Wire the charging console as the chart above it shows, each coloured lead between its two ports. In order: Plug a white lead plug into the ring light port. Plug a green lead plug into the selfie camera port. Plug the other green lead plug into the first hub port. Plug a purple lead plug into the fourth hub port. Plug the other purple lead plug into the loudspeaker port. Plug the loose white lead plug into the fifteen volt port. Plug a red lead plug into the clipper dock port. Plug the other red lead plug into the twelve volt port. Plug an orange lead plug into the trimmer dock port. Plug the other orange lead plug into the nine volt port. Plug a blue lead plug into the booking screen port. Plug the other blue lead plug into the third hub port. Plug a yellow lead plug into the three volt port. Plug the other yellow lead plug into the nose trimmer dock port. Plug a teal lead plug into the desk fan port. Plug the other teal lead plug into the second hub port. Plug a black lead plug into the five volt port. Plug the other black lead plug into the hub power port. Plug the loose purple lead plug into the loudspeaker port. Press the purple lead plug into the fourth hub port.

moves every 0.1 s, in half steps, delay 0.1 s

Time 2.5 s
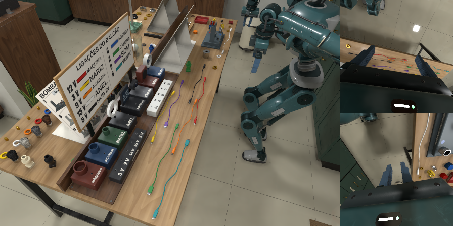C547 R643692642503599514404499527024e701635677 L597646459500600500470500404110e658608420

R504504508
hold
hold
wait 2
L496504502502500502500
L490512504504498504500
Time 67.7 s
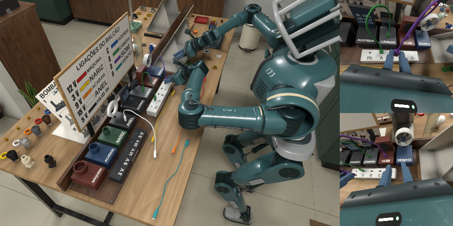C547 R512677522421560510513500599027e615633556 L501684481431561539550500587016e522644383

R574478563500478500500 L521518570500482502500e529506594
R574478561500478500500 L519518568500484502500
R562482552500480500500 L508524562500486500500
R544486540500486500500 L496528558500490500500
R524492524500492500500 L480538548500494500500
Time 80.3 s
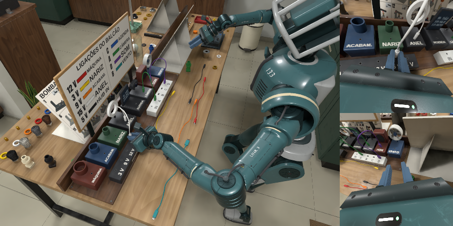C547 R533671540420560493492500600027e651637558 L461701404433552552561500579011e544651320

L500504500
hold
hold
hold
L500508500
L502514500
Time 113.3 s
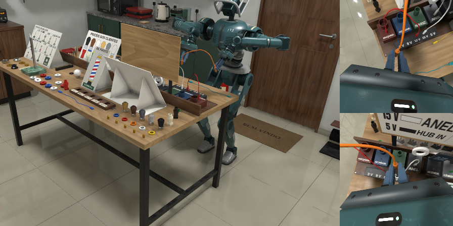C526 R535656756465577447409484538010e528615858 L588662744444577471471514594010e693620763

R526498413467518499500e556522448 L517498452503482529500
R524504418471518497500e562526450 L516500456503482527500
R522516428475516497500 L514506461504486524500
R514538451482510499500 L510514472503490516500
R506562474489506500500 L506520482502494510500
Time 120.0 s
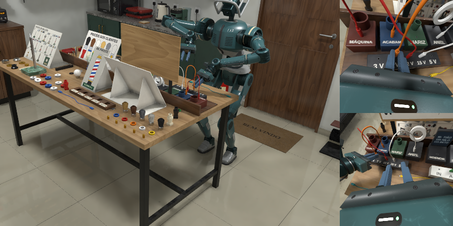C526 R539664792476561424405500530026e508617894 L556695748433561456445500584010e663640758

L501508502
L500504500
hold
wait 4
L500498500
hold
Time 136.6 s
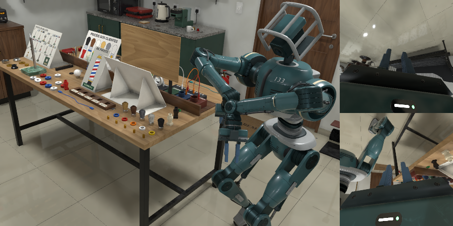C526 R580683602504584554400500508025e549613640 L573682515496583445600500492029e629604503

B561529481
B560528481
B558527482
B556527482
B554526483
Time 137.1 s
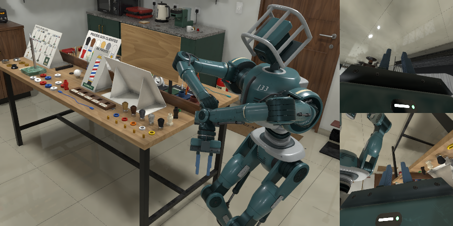C526 R555683580508584553401500516025e527613619 L542682494492583445599500485029e597604477

B552525484
B549524485
B547522485
B544521486
B542520487
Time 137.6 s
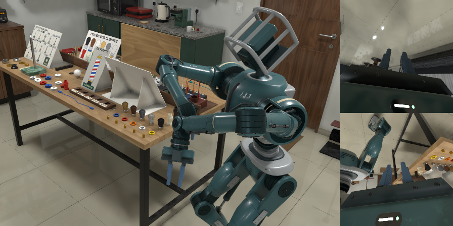C526 R534683563511584553402500521025e508613603 L516682477489583446598500479029e569604457

B539519487
B537518488
B534517489
B531515491
B528513491
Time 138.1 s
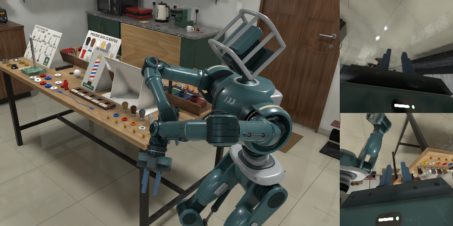C526 R517683551514584552403500526025e493613592 L495682466486583446597500475029e547604443

B525512492
B521511493
B518509494
B515508495
B512506496
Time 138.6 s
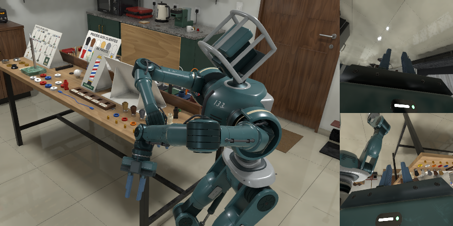C526 R507683544515584552404500528025e483613585 L483682460485583447596500472029e533604435

B509504498
B506503499
hold
hold
hold
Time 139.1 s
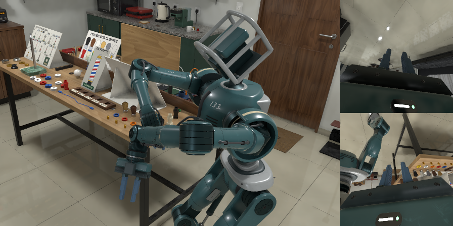C526 R504683542515584552404500529025e480613583 L479682458484583447596500471029e528604432

hold
hold
hold
B502501498
B505503494
B509505489
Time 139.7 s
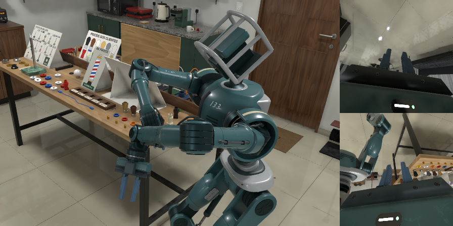C526 R504683542515584552404500529025e480613583 L479682458484583447596500471029e528604432

B513507484
B518508480
B522510475
B525512470
B529514466
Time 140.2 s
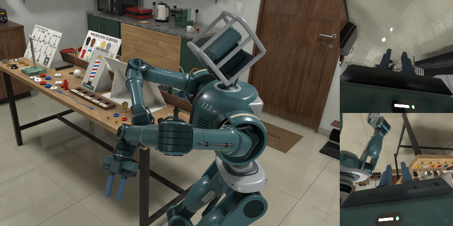C526 R496683541519584550407500536025e476613584 L465682460480583448593500464029e514604430

B533516462
B536518458
B540519454
B543520450
B546521446
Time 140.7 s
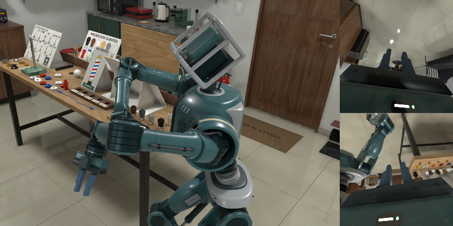C526 R480683541527584547414499551025e467613587 L437682466472583452587500450029e482604429

B549522442
B552524440
B555525437
B558526434
B560526431
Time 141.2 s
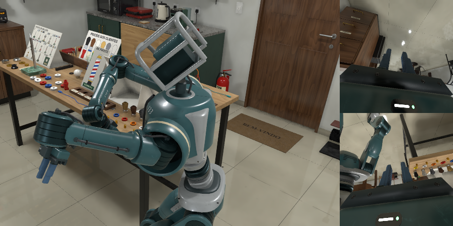C526 R458683546537584540427500569025e455613593 L398682482462583460573500432029e435604436

B561527429
B563528427
B565528425
B567529424
B567529423
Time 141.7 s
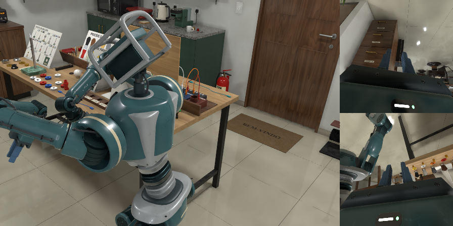C526 R432683559546584528449500586025e443613605 L358682514453583471552500414029e382604459

B568530421
B569530421
B569530420
B569530420
B569530420
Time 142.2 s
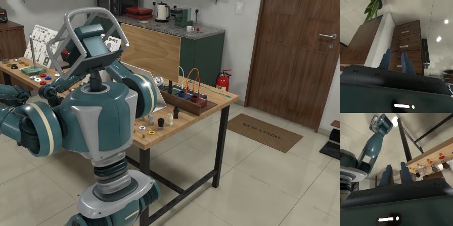C526 R410683580552584513477500597025e434613620 L325682559446583487524500403029e332604499

B569530422
B568529423
B567529423
B565528424
B564528426
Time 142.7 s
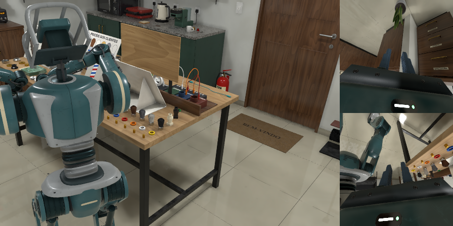C526 R395683606554584497506500600025e429613638 L308682611445583503494500400029e296604552

B562528428
B561527430
B559526433
B556525435
B553524438
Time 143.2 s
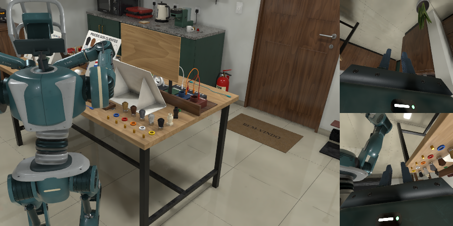C526 R388683633551584483532500595025e430613655 L306682661447583517468500405029e279604607

B550523441
B548522444
B545521448
B542520452
B538518456
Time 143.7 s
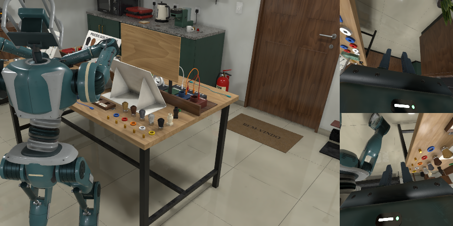C526 R388683655546584472552500586025e434613667 L314682699452583528449500414029e276604654

B534516460
B530515464
B527513468
B523511473
B519510477
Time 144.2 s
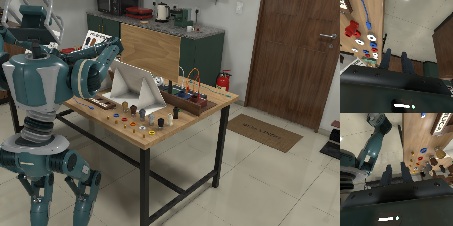C526 R391683669542584466563500578025e438613675 L323682723457583534437500422029e280604686

B515508482
B512506487
B508504492
B503502496
hold
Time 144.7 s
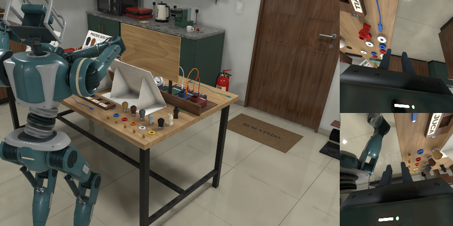C526 R392683674540584464567500574025e440613679 L328682732459583537433500425029e283604699

hold
hold
hold
R507518536503500501500 L507518536497500497500
R515534572503500503500 L514536574496500495500
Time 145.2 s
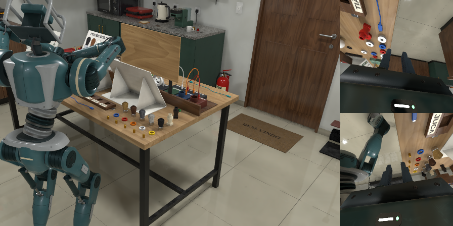C526 R392683675540584464567499574025e440613679 L328682733459584537433500426029e283604699

R517544586504500505500 L516548589496500495500
R514548581504500505500 L513548583496500495500
R510554561503500503500 L511554563496502495500
R507558543503500503500 L507560543498502496500
R503550523 L503552523
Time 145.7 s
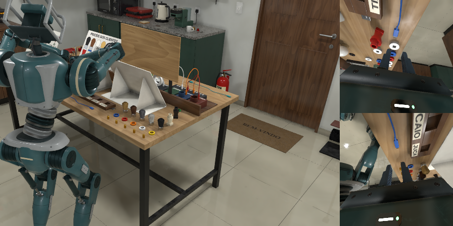C526 R396696694537586466567500574025e439621681 L331695753463587533433499426029e290614704

R501534508 L501534508
R500520500 L501518502
R500510500 L500510500
hold
L500502500
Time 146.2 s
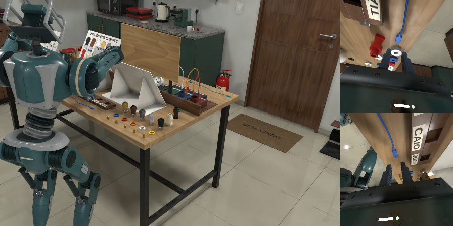C526 R396703696537587467567500574025e438626682 L331702755463587533433500426029e293620706

R500500500
hold
R500504500499500498500 L500502500
R502520499495498493500 L502518499505498507500
R503536497491498489500 L504536498512498512500
R503540497488500488500 L504542498512498512500e527536508
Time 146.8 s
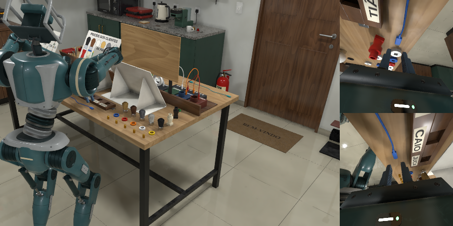C526 R397706696540585465567499575025e436628682 L331705755460585535434500425029e294621706

R502536499491500489500 L502538499508498510500e518538506
R500530500495498493500 L499530498505498507500
R500524500 L499522498
R500516500 L501516497
R500510500 L502510499
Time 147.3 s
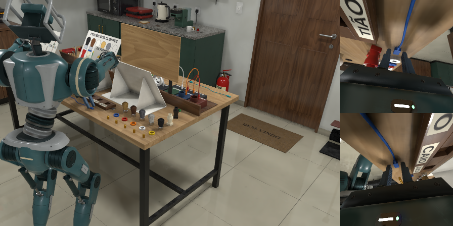C526 R397714696546580461566499575025e429635684 L332714754454580539435499424029e299628708

L500504500
R500502500 L500502500
R500502500500500500475 L500502500500500500471
hold
hold
hold
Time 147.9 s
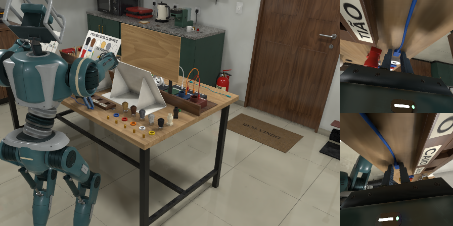C526 R397715696545580461566499575013e429636684 L332714754454580539435500424019e300629708

hold
hold
R503498501 L498496501
R503472501 L500472500
R500442500 L500442500
R498424494 L500424496
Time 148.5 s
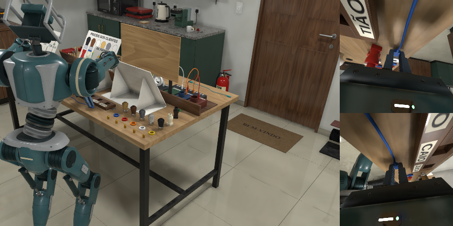C526 R397711696546580461566499575012e430634684 L332710755454580539434500424016e299628708

R496422491 L497422493
R495420483e512444493 L496420486
R494420474e500424489 L494422476
R492430460e503428486 L489432459
R490446446 L486446445
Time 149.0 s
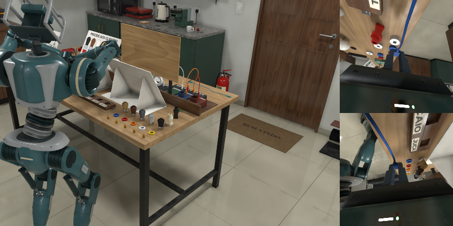C526 R396689691546580461566499575012e433618682 L331689750454580540434500425016e293615705

R487466434 L485466435
R487480432 L485482433
R489490444 L487492445
R493494462 L493494464
R497498482 L497498482
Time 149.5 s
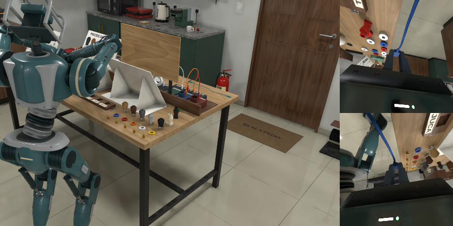C526 R393682675546580461566499575012e435610679 L327682734454580540434500425016e285609701

hold
hold
hold
B499499501
B496498504
B492496509
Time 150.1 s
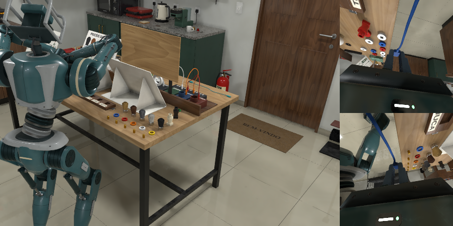C526 R393682674546580461566499575012e436610679 L327682733454580539435499424016e284608701

R499500498 B488494514
B484492519
B481490523
B477487528
B473485533
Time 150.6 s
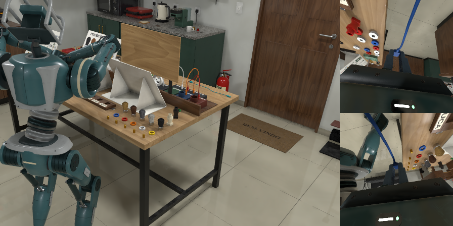C526 R391682668548580464562499579012e433610676 L322682723452580536439499421016e281608689

B469483537
B466482541
B463479545
B460477549
B457475552
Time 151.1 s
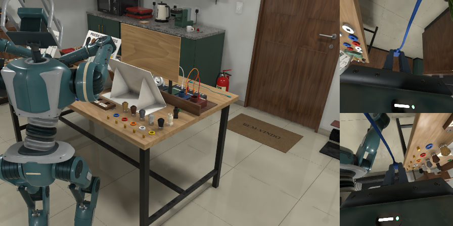C526 R388682653553580471550499587012e429610667 L312682698447580529451499413016e276608658

B454474556
B451472559
B449470563
B447469566
B445468568
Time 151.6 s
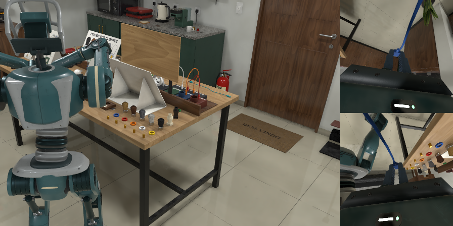C526 R388682631558580483530499595012e425610653 L304682658442580517471500404016e278608611

B442466570
B441465573
B439464575
B438463576
B437462577
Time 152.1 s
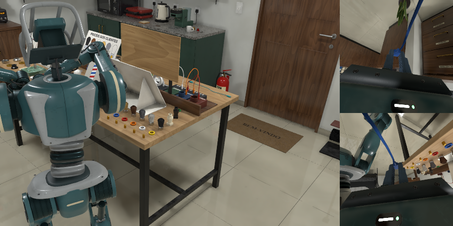C526 R394682604560580499503499600012e424610635 L306682608440580501498500400016e294608556

B437462579
B436462579
B436461579
B435461580
B435461580
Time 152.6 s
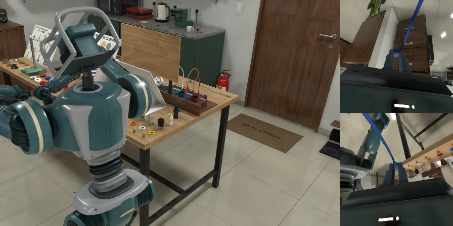C526 R410682577558580517474499596012e429610616 L324682555442580483527500404016e328608502

B435461580
B436461579
B437462578
B438463577
B440464575
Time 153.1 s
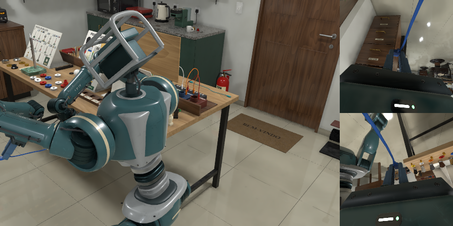C526 R433682556550580533446499584012e439610599 L358682510450580467555500416016e377608460

B441465573
B442466571
B444467569
B446469566
B449470563
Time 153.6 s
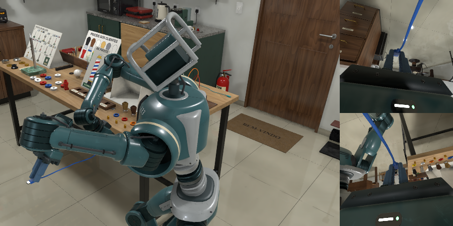C526 R458682544539580546425499566012e453610587 L399682479461580454575500434016e431608436

B451472560
B453473557
B456475553
B460477549
B463479546
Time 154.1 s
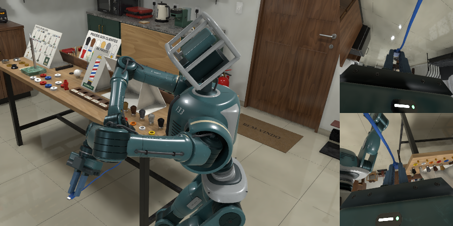C526 R481682539528580553412499548012e466610580 L438682462472580447588500453016e478608428

B465481542
B469483538
B472485533
B476487529
B480489524
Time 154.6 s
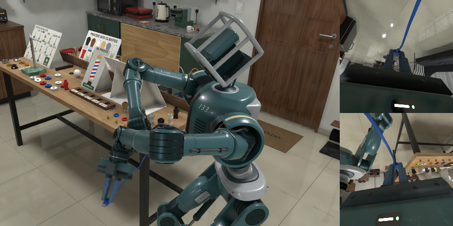C526 R496682539520580557406499534012e475610577 L465682457480580443594500467016e511608428

B484492520
B487494515
B491496510
B496498505
hold
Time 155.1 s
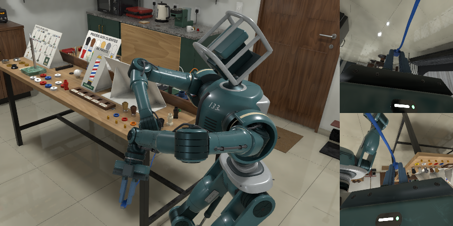C526 R504682540516580558404499527012e480610576 L478682455484580442596500473016e525608430

hold
hold
hold
hold
B498499501
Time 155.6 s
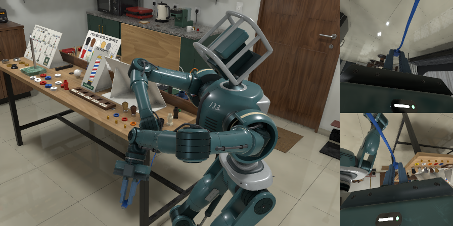C526 R503682540516580558404499527012e480610576 L479682455485580442596499474016e526608430

B495498501
B492496502
B488494503
B485492505
B481491506
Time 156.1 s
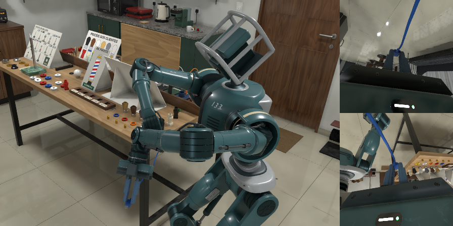C526 R506682541515580558404499527012e482610578 L482682457485580442597499474016e529608432

B478489506
B475488507
B472486508
B468484509
B465483510
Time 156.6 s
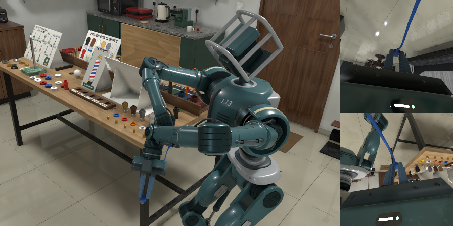C526 R517682548514580559403499524012e492610584 L494682463486580441597499477016e543608440

B462481511
B460480512
B457478513
B455477513
B452476514
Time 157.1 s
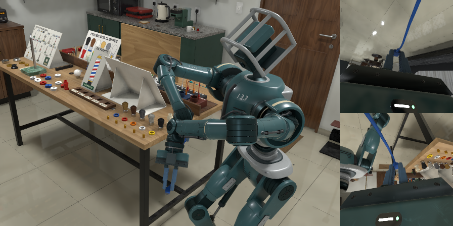C526 R534682561511580559402499520012e508610596 L515682475489580441598499481016e565608454

B450475515
B447474515
B445472516
B443471516
B442470517
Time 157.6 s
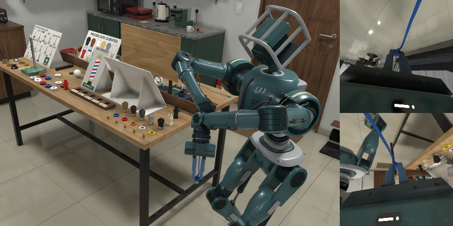C526 R556682579508580560401499514012e528610612 L543682492492580440599499486016e593608474

B440470517
B438469518
B437468519
B436467519
B434467519
